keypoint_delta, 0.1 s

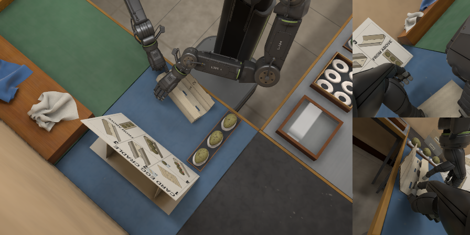R -60 1412 695, 2 100 -2, 49 -3 -87, 0, tips 28 66 79, 24 92 102, 5 34 54, -8 32 49, -18 31 46. L -44 1379 576, -11 99 -9, 78 14 60, 68, tips 12 5 104, 18 -76 105, 3 -76 105, -11 -76 102, -23 -77 91. Base. Camera 1419, 1 95 31, 100 -1 0

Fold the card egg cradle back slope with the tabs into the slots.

R500505499498501505498502506t500500500i500489503m500499500r500500500l500500500 L498503500483499485508499504t503488501i500500500m500500499r500500500l500500500 B500500500
